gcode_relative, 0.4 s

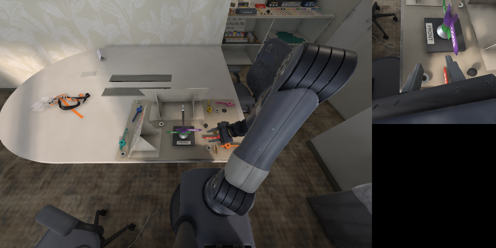R 352 12 142, 15 68 -72, 94 12 31, 47. Base. Head 0 56. Camera 12 153 778, 56 0 -83, 0 -100 0

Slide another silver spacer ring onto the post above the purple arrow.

G91 G1 X-6.5 Y-5.5 Z-5.3 A3.4 B6.6 C-12.4 S50.3
